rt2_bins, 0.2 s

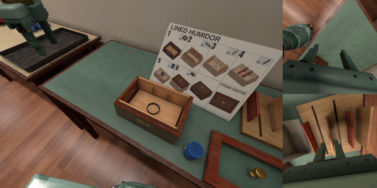R 499 -495 135, 0 0 -100, -35 -94 0, 26. L 483 388 271, 0 -1 -100, 99 17 0, 66. Base. Camera 165 13 470, 63 11 -77, 17 -99 0

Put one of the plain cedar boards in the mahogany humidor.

0 127 128 113 128 128 128 194 128 128 128 128 128 128 102 128 128 128
